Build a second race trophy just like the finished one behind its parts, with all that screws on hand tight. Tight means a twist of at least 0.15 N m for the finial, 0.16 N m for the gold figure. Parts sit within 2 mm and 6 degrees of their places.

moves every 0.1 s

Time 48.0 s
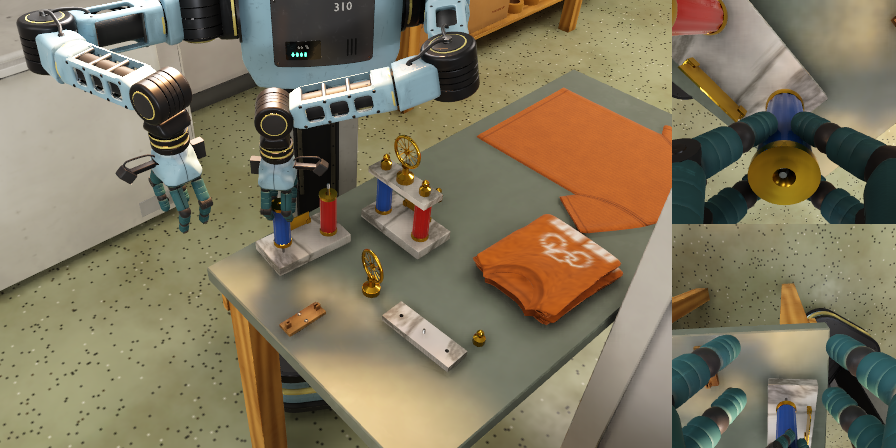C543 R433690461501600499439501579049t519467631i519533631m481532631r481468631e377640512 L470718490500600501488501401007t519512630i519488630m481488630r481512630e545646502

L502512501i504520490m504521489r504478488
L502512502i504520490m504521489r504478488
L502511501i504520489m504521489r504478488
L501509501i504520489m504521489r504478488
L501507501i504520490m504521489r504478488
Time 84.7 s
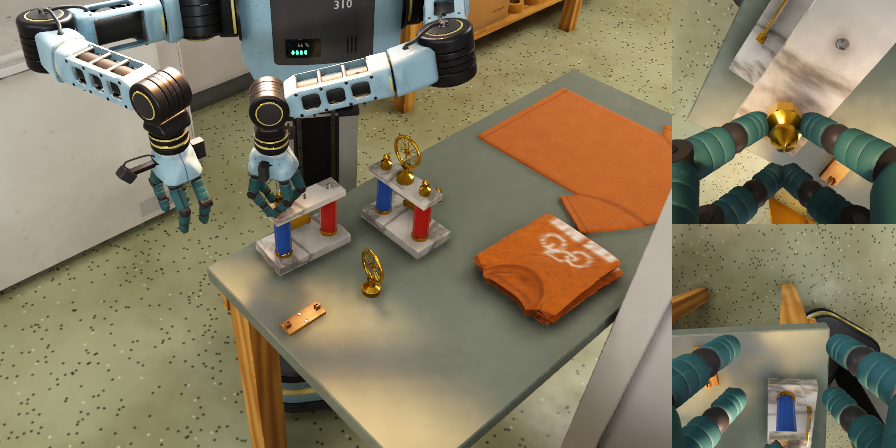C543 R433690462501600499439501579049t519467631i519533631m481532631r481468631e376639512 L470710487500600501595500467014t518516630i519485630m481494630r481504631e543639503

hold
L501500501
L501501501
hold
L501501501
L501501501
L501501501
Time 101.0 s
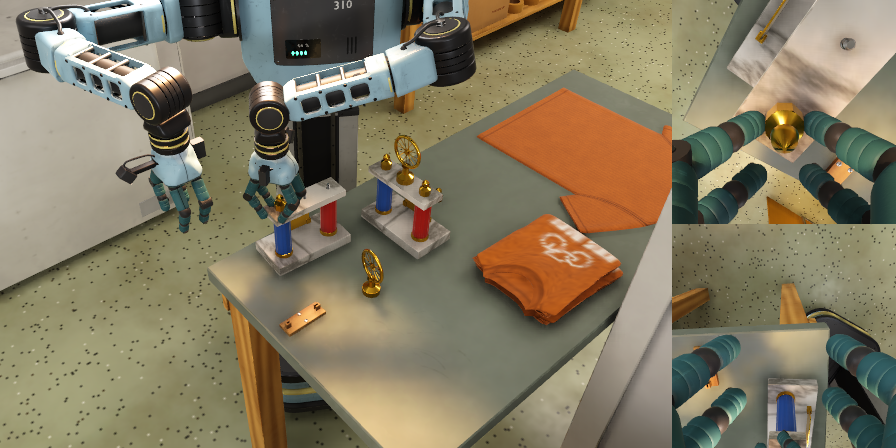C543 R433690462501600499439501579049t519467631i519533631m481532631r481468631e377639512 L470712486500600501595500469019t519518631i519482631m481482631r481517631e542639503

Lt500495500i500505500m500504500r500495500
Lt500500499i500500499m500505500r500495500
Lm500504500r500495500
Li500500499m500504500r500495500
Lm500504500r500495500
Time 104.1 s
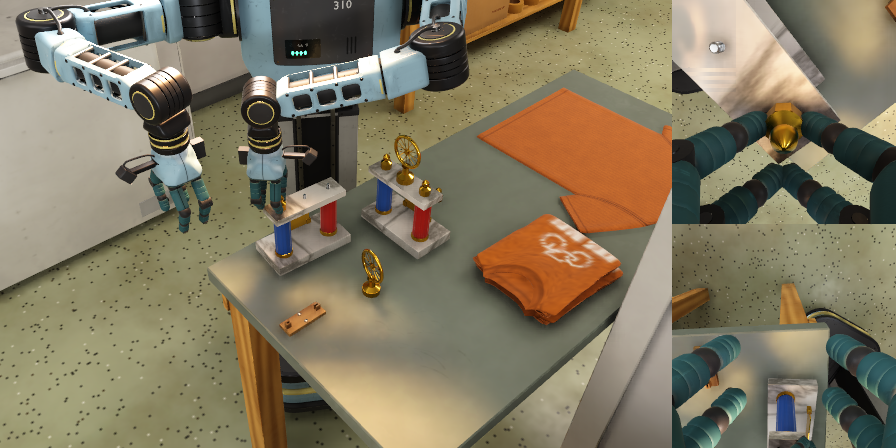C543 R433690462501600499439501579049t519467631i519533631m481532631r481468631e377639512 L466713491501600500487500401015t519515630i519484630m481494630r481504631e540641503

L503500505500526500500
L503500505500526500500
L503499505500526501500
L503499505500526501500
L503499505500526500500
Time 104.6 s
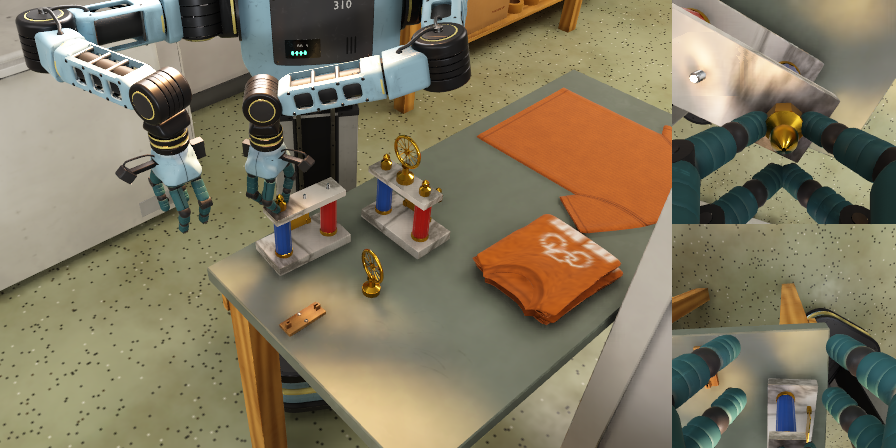C543 R433690461501600499439501579049t519467631i519533631m481532631r481468631e377639512 L466713493501600500452500412015t519515630i519484630m481494630r481504631e541642503

L504500505499526500500
L504500504499526500500
L504499504500526500500
L504499504500526500500
L504499504500526500500
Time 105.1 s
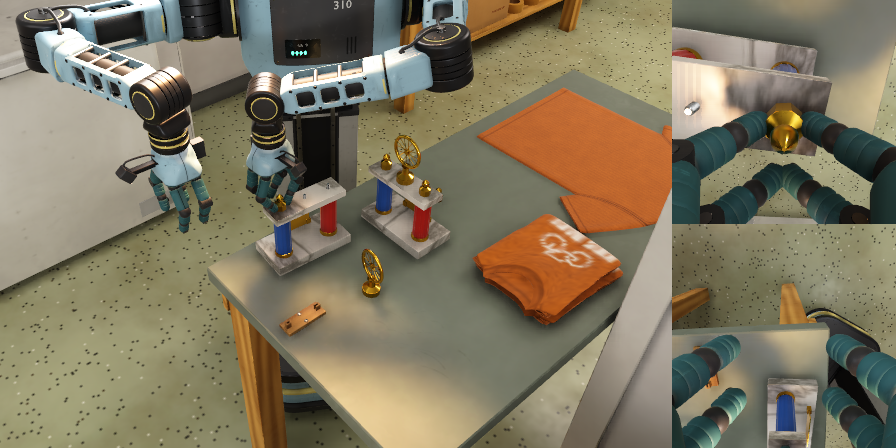C543 R433690462501600499439501579049t519467631i519533631m481532631r481468631e377639512 L467713494501600500424500435015t519516630i519484630m481494630r481504631e542642502

L504500503500526500500
L505499503500526500500
L505499503500526500500
L505499502500526500500i501530483
L505500502500526500500
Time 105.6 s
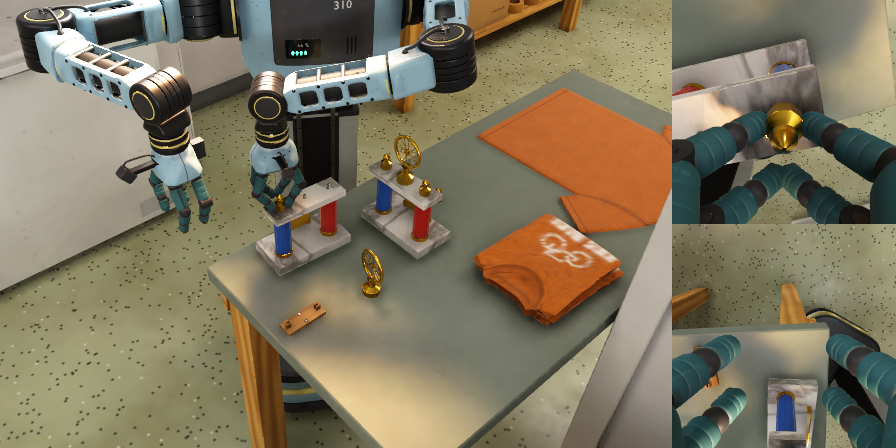C543 R433690462501600499439501579049t519467631i519533631m481532631r481468631e377639512 L468713495501600500406500466014t519515630i519484630m481494630r481504631e544642502

L505499502500526500500
L505499501500526500500
L505499501500526500500
L505499500500526500500
L505499500500526501500
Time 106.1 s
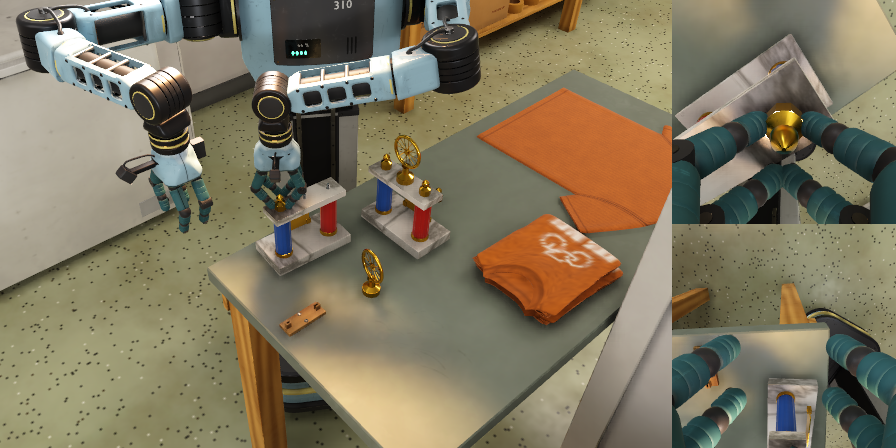C543 R433690462501600499439501579049t519467631i519533631m481532631r481468631e377639512 L470713496500600500400500502014t519516630i519485630m481494630r481504631e545642502

L505499500500527501500
L505499500500526501500
L505499499499526500500
L505499499499526500500
L505499499500526500500
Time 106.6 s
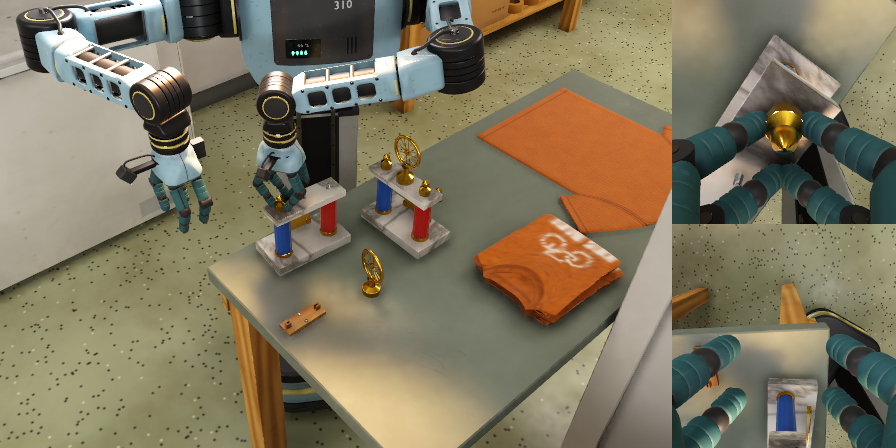C543 R433690462501600499439501579049t519467631i519533631m481532631r481468631e377639512 L471713496500600499408500538014t519516630i519485630m481494630r481504631e547642502

L504499499500526500500
L504499499500526500500
L504499498500526500500
L504499498500526500500
L504499498500526500500
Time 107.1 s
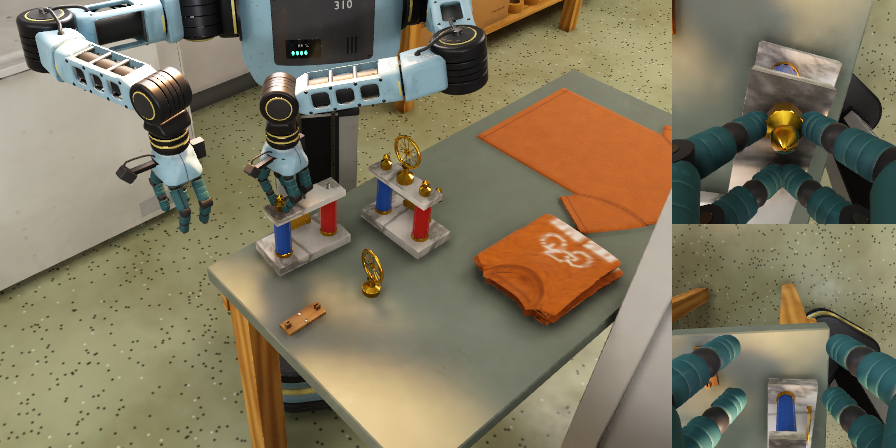C543 R433690462501600499439501579049t519467631i519533631m481532631r481468631e377639512 L473713495500600500427500569014t519516630i519485630m481494630r481504631e548642502

L503499498500526500500
L503499498500526500500
L503499497500526501500
L503499497500526501500
L502499497500526501500
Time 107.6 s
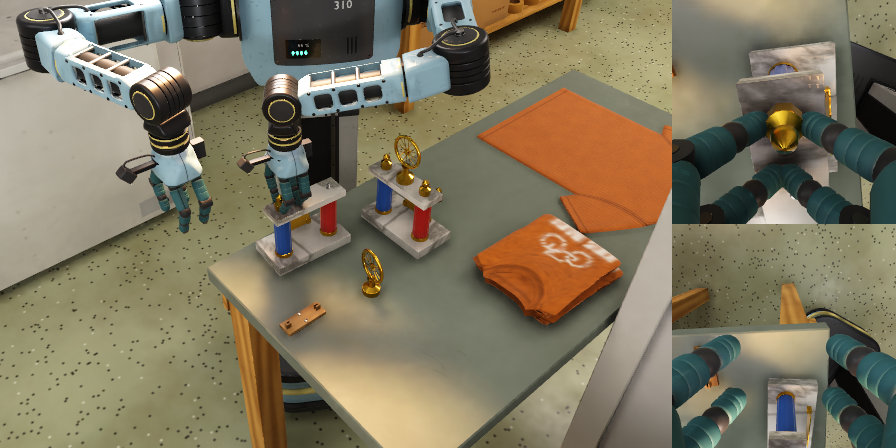C543 R433690462501600499439501579049t519467631i519533631m481532631r481468631e377639512 L474713494499600500457500590015t519516630i519485630m481494630r481504631e549643502

L502499497500526500500
L502499497499526500500
L501499497499526500500
L501499497500526500500
L501499497500526500500
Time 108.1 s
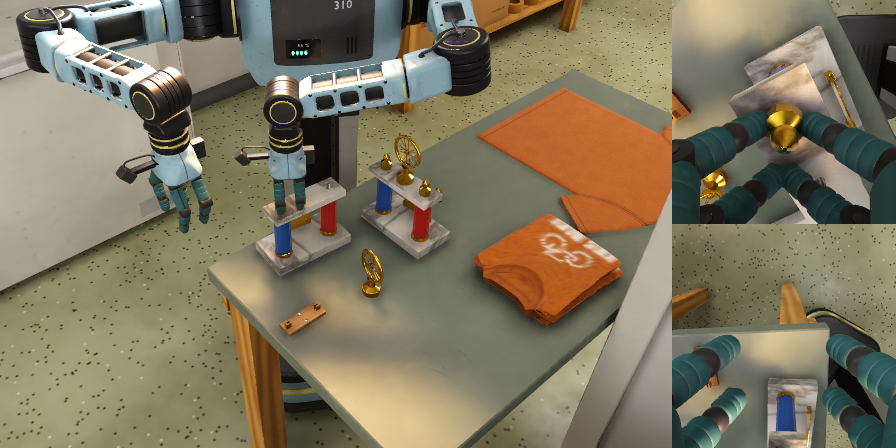C543 R433690462501600499439501579049t519467631i519533631m481532631r481468631e376639512 L475713492500600500492500600015t519516630i519485630m481494630r481504631e550643502

L501499497500526500500
L501499497500526500500
L500499497500526500500
L500499497500526501500
L500499497500526501500t499483493i501530483
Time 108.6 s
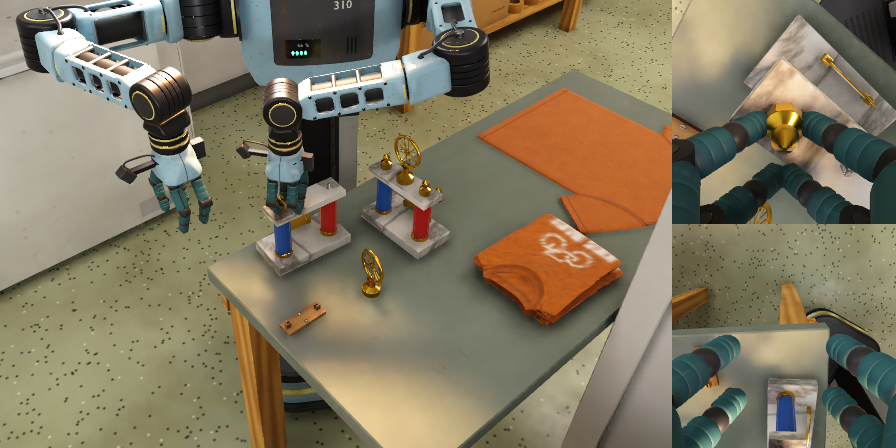C543 R433690462501600499439501579049t519467631i519533631m481532631r481468631e376639512 L475713491500600500528500596015t519516630i519485630m481494630r481504631e549643502

L499499498500526501500i501530483
L499499498500526500500i501530483
L499500498500526500500i501530483
L499500498500526500500i501530483
L499500498500525500500
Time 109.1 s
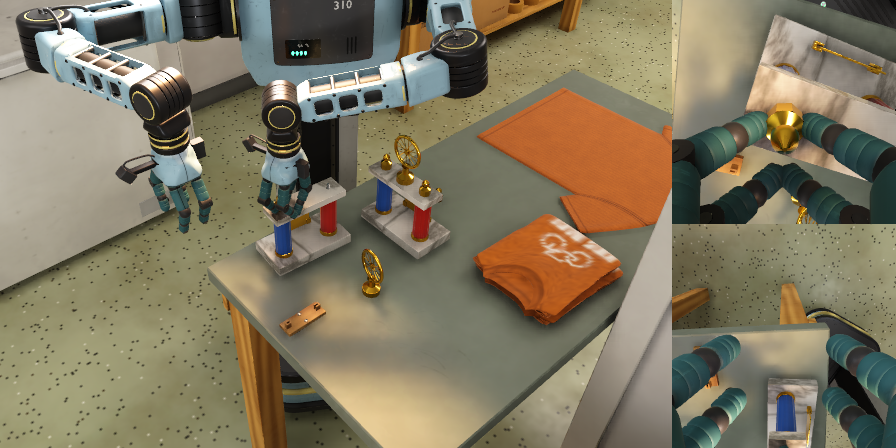C543 R433690461501600499439501579049t519467631i519533631m481532631r481468631e376639512 L475713489499600501561500580015t518516630i519485630m481494630r481504631e549644502

L499499499500521500500
L500499499500514500500
hold
hold
hold
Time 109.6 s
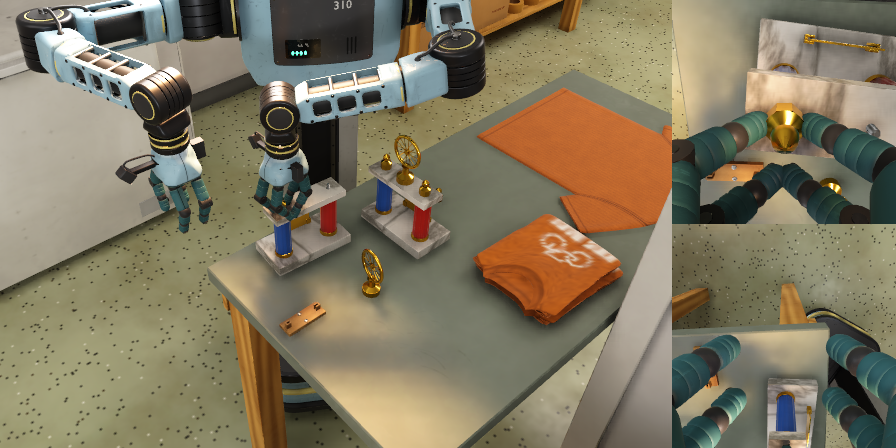C543 R433690462501600499439501579049t519467631i519533631m481532631r481468631e377639512 L474713488500600501575500566015t518516630i519485630m481494630r481504631e548644502

hold
L501499501499507500500
L500499500499514500500
L499500499500520500500
L498500499500522500500t500487495i501524488m500523486r500477486
L499500500500516500500t500495498i500508497m500508496r500492496
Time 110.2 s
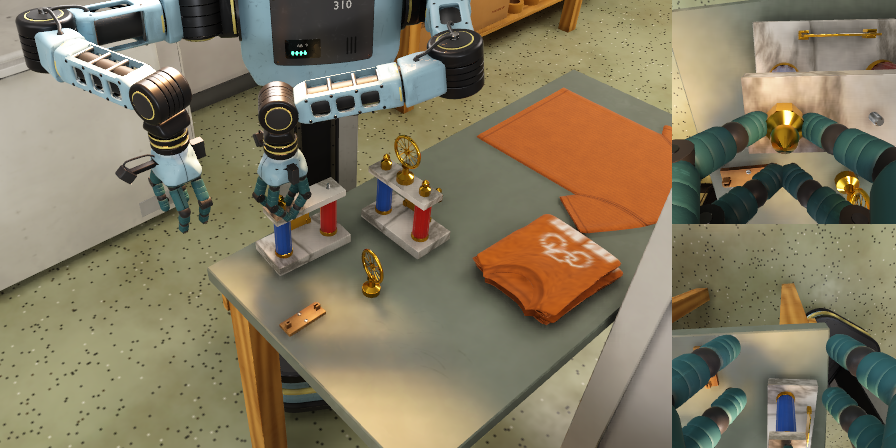C543 R433690462501600499439501579049t519467631i519533631m481532631r481468631e377639512 L474713488500600501585500552015t518516630i519485630m481494631r481504631e547644502

Lt500501500i500499500m500499500r500501500
Lt500503500i500497500m500497500r500503500
Lt500505500i500495500m500495500r500505500
L501500501500501500500t500511501i500490500m500484500r500518500
Lt500508501
